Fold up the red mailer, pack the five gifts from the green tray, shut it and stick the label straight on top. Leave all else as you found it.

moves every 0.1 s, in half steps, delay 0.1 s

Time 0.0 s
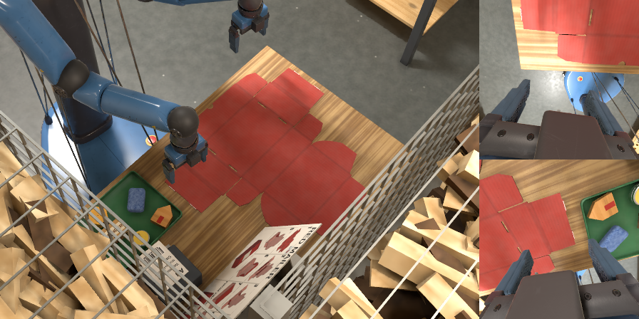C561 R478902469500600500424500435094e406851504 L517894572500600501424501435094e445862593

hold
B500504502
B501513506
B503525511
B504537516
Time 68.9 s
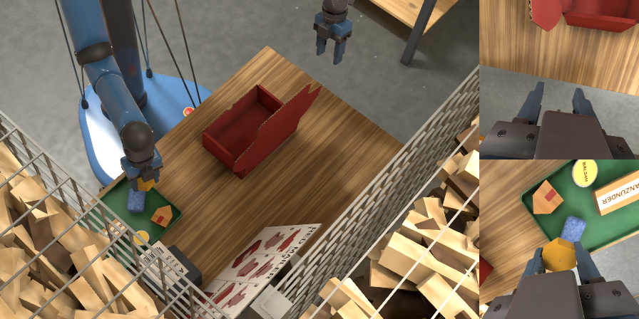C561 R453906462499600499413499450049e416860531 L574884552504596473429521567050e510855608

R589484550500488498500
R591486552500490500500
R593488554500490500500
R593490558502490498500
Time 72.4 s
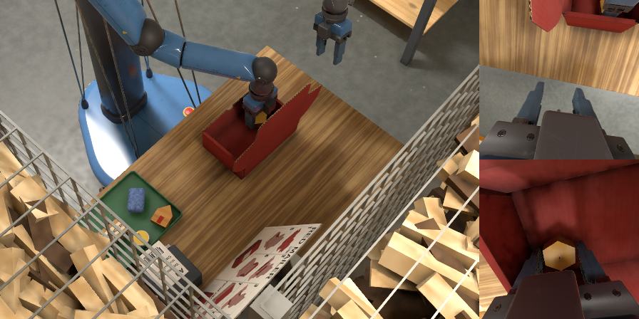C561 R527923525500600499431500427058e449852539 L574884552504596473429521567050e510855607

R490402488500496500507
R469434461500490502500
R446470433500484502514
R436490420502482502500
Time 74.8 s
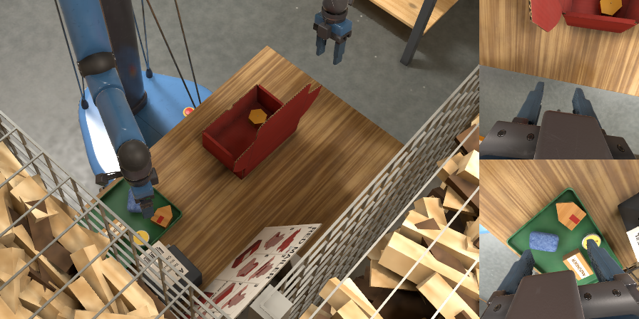C561 R449906446500600500540500408090e419857520 L574884552504596473429522567050e510855608

R437512448500464500500
R433512450498464500500
R435512456498466502500
R461508473498480502500
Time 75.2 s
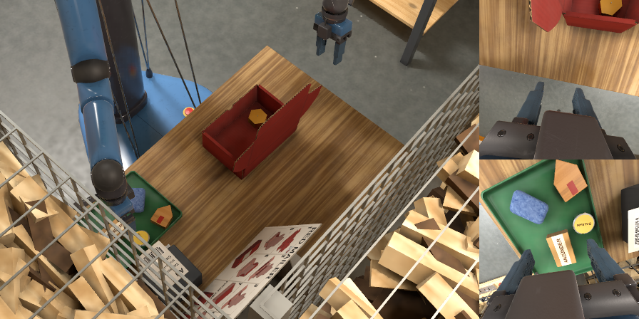C561 R435909435501600500563500423090e417855512 L574884552504596473429521567050e510855607

R488500492
hold
R502498502500500500500
hold
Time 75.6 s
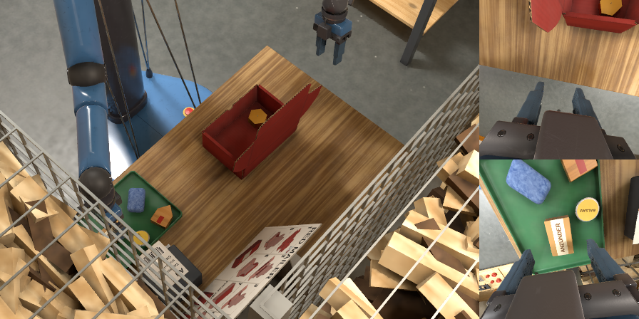C561 R430910431500600500570500429090e415854510 L574884552504596473429521567050e510855607

R500504500500500500486
R500524496
R500546494
R500556496
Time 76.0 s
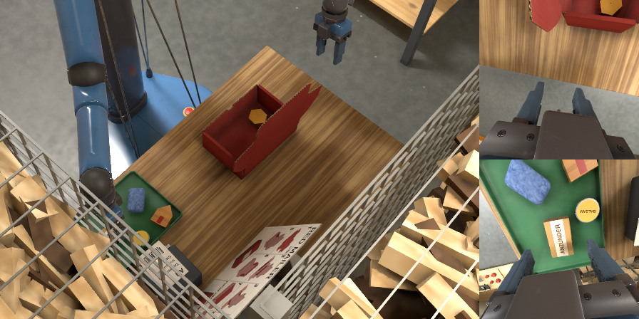C561 R430912431500600500570500429090e415854509 L574884552504596473429522567050e510855607

R500558500
R502550502
R502536500
R502518500
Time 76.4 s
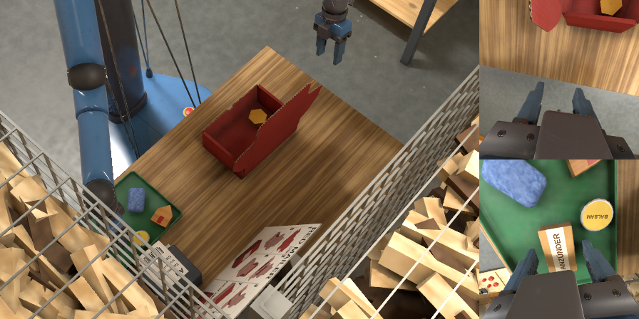C561 R430924431500600500570500429076e416853508 L574884552504596473429521567050e510855607

hold
hold
R500498500500500500462
hold
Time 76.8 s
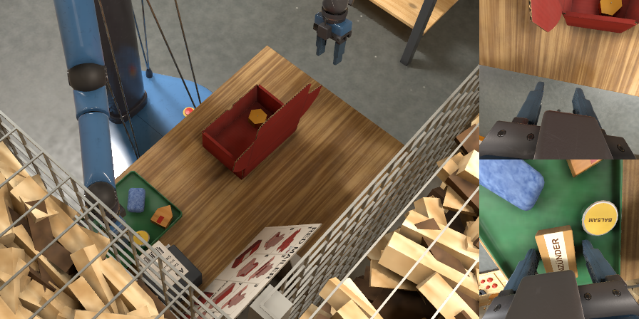C561 R430927431500600500570500429076e416853508 L574884552504596473429521567050e510855607

hold
hold
hold
hold
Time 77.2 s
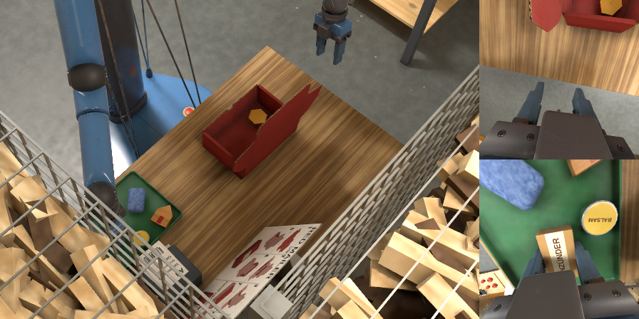C561 R430927430500600500570500429048e416853508 L574884552504596473429521567050e510855607

R500494500
R500468500
R502440500
R502426500
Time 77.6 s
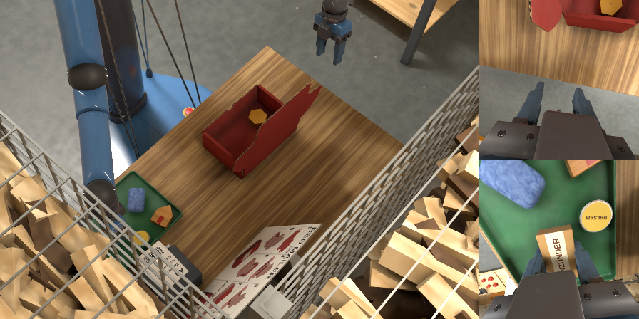C561 R430922430500600500570500429048e416853508 L574884552504596473429521567050e510855607

R502428500
R500456500
hold
R500500500
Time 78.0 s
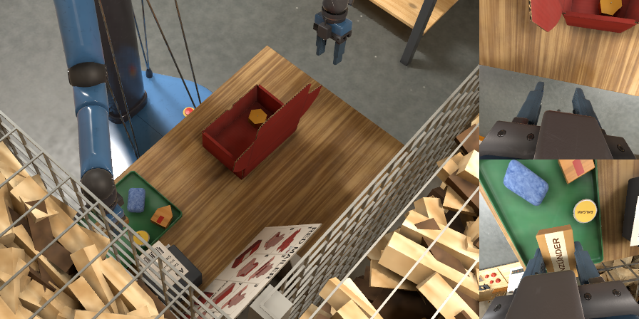C561 R431910431500600500570500429048e416854509 L574884552504596473429522567050e510855607

hold
R506498504
R531494529
R561490558
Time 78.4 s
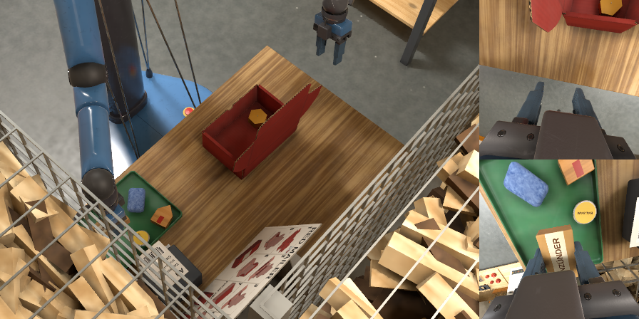C561 R432910431500600500570500429048e416854509 L574884552504596473429521567050e510855607

R576486576500498500500
R580484580
R580486578
R580490576
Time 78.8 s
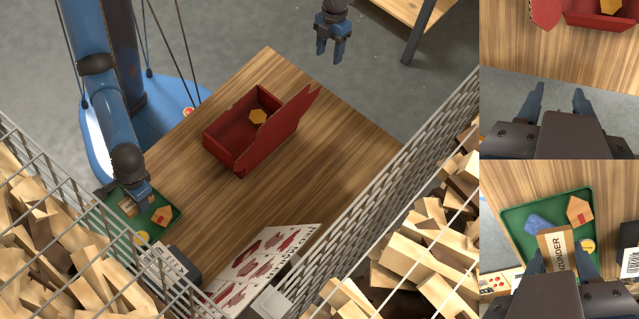C561 R449907448500600499571499429048e419858520 L574884552504596473429521567050e510855607

R580490574502498500500
R578486570
R580486570
R582486568
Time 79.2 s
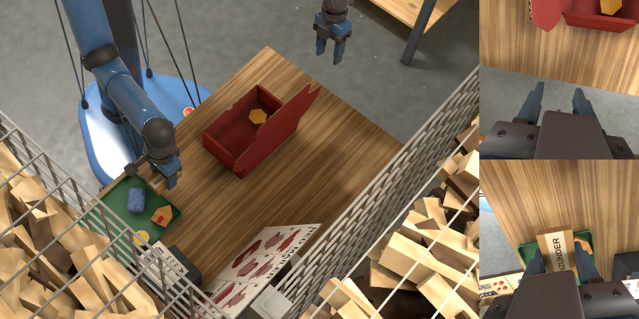C561 R466904464500600500571500430048e421859528 L574884552504596473429521567050e510855607

R580486570500498498500
R578488570
R576492574
R576494576
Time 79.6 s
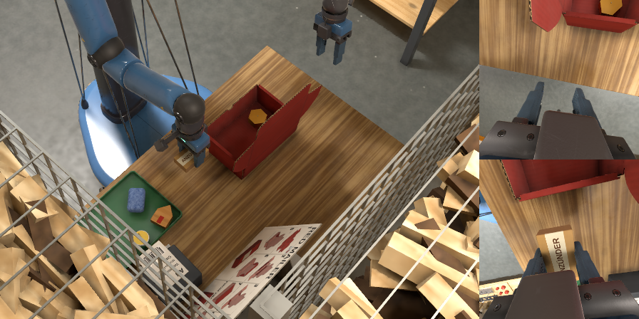C561 R483902480500600499572499431048e424860532 L574884552504596473429521567050e510855607

R576496576
R576498574502498500500
R578500576
R574508576
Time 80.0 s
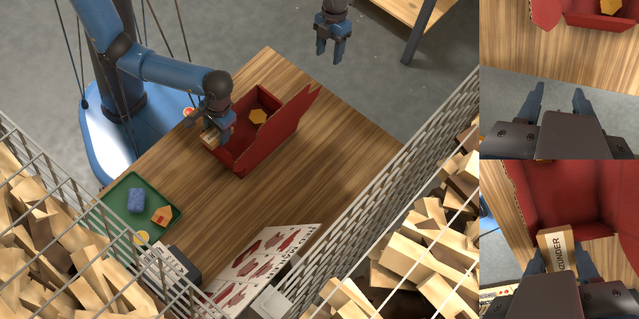C561 R499901497500600499573500431048e430859534 L574884552504596473429521567050e510855607

R557538557
R535570537
R516588518
R502592506
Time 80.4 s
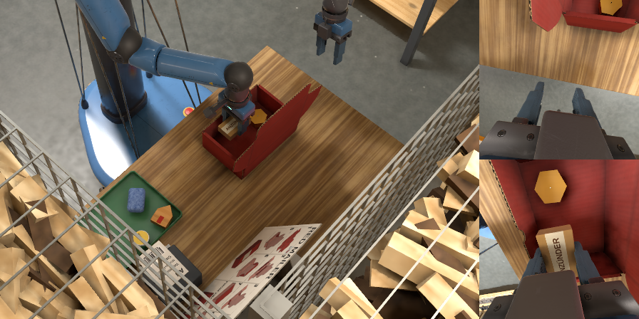C561 R510912509499600500573500431048e436857536 L575884552504596473429521567050e510855607

R498576502
R500554500
R502526498
hold
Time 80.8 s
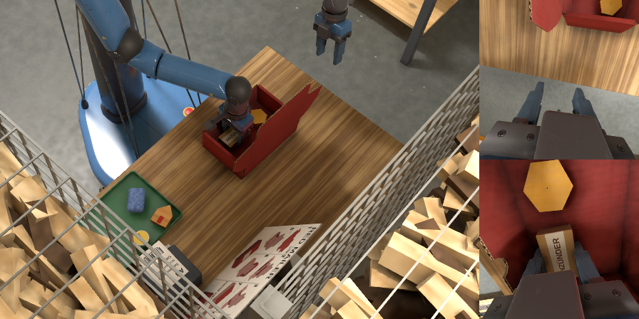C561 R510927509500600500573500431048e436857536 L574884552504596473429521567050e510855607

R498500500
hold
hold
hold
hold
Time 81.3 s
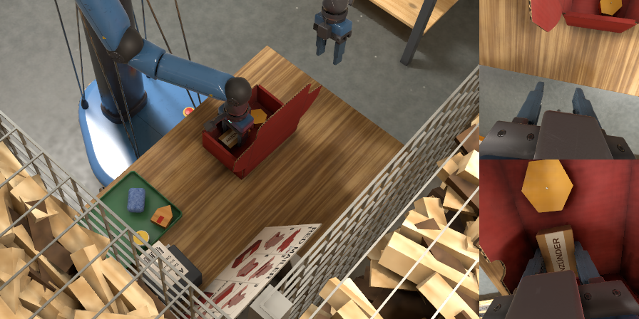C561 R510927509500600500573500431048e436857536 L574884552504596473429521567050e510855607

hold
hold
R500498500500500500515
R500498500500500500509
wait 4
R498476500
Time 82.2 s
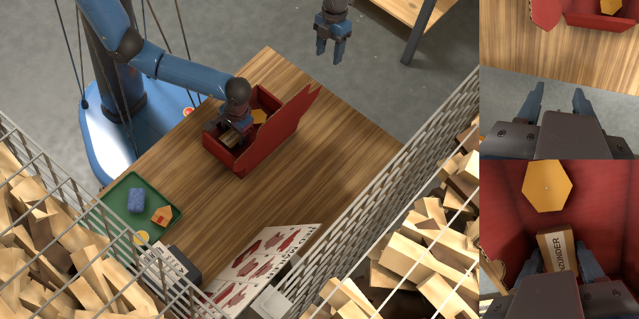C561 R510927509500600500573500431057e436857536 L574884552504596473429521567050e510855607

R496434498
R494404496
R492396496500504500500
R482416482500512500509
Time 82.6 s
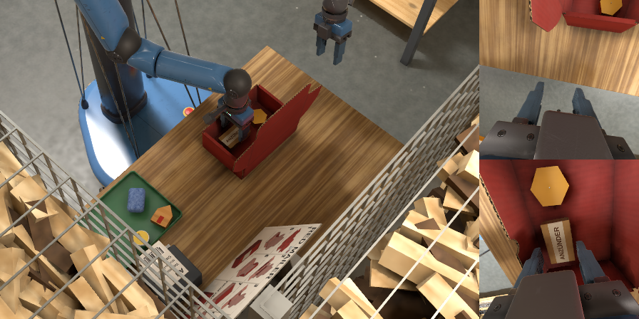C561 R509914508500600500573500431057e435858536 L574884552504596473429521567050e510855607

R469452459500524500500
R461480445500534500516
R460492441500536500500
R455498443500536502514
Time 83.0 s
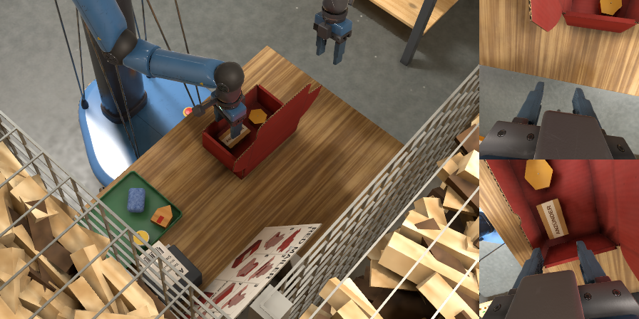C561 R504902501501600500560499420065e432858535 L574884552504596473429522567050e510855608

R455498445500536502500
R457498449500536500505
R461500455500536500500
R463500459500536500500
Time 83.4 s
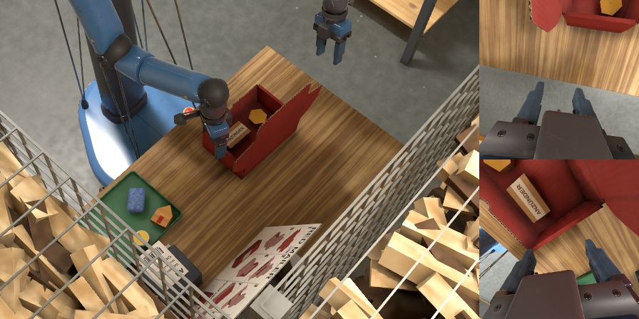C561 R494901488501600500536500407084e429859532 L574884552504596473429522567050e510855607

R463502465498536500500
R463502471498534502504
R465500473500534502500
R467502475500536500500
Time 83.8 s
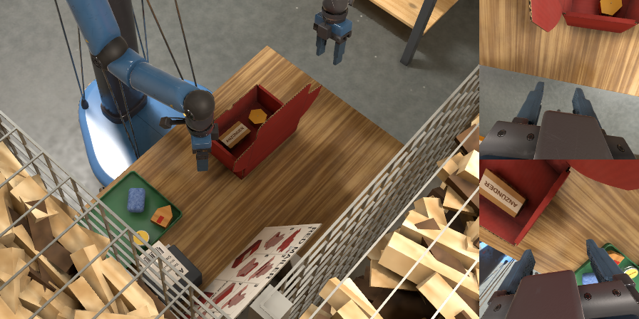C561 R486902480500600500509500400088e426859531 L574884552504596473429521567050e510855607

R469506477500536500500
R469506479500536500500
R468504481500536500500
R470502483500536500500
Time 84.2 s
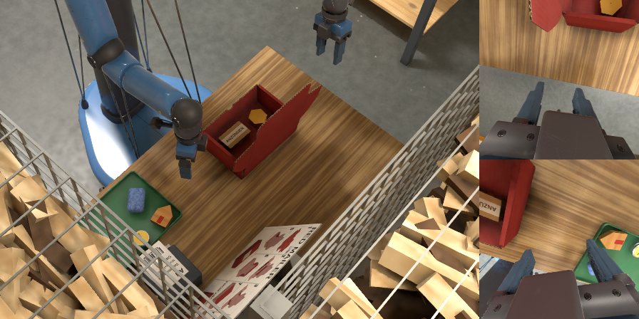C561 R479903475500600500481500402088e424859531 L574884552504596473429521567050e510855607

R470504483500534500500
R468504483500534502500
R464504483500536502500
R464504481498536500500
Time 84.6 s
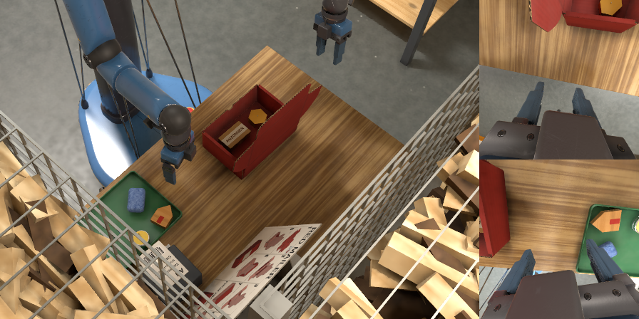C561 R472904471500600500455500411088e422860531 L574884552504596473429521567050e510855607

R466506481498536500500
R466504481500534500500
R466504481500534500500
R468506481500536500500
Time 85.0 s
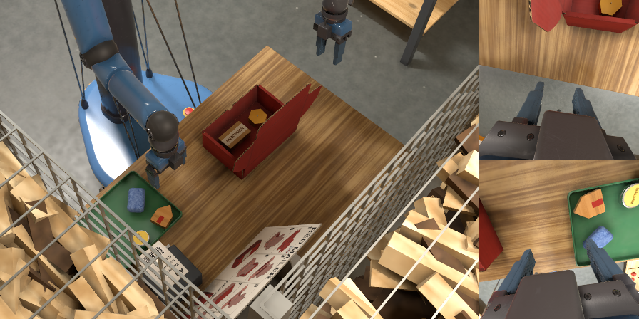C561 R465905467500600500432500426088e419860531 L574884552504596473429522567050e510855607

R470508481500536500500
R470508483500536500500
R470506485500536502500
R468506485500534502500
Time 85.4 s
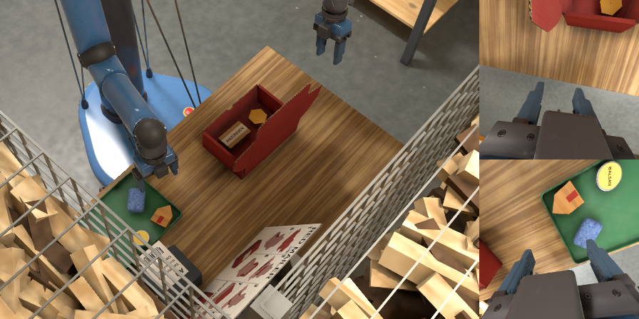C561 R458907462500600500415500448088e418860531 L574884552504596473429521567050e510855607

R468506483500534500500
R466506481500536500500
R464504481500536500500
R466504483500536500500
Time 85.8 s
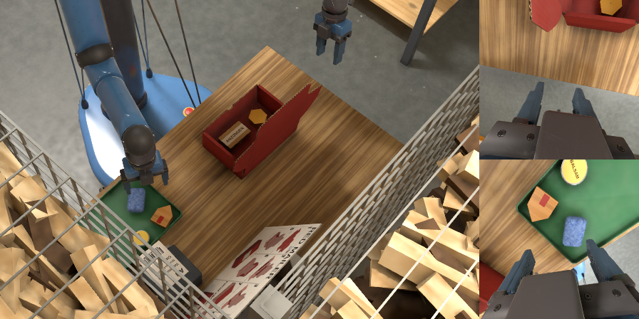C561 R451908459500600500404500473088e417860530 L574884552504596473429522567050e510855607

R470504485498536500500
R476502489498526500500
R488500496500512500500
hold
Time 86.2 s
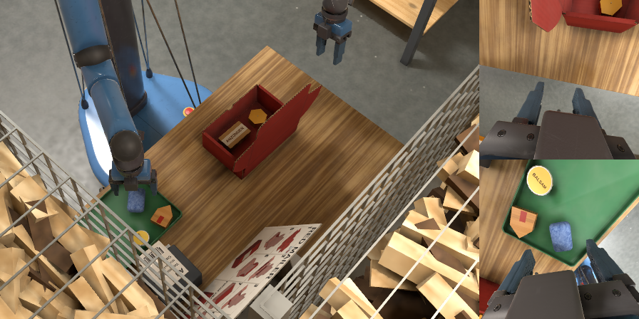C561 R445909455500600500400500498088e415860529 L574884552504596473429521567050e510855607

hold
hold
hold
R500526500500500500485
R500552500
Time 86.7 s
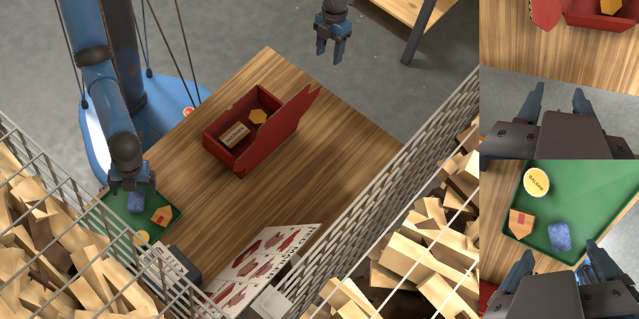C561 R444909455500600500400500499088e415860529 L574884552504596473429521567050e510855607

R500562498
R500560498
R500550500
R500536502
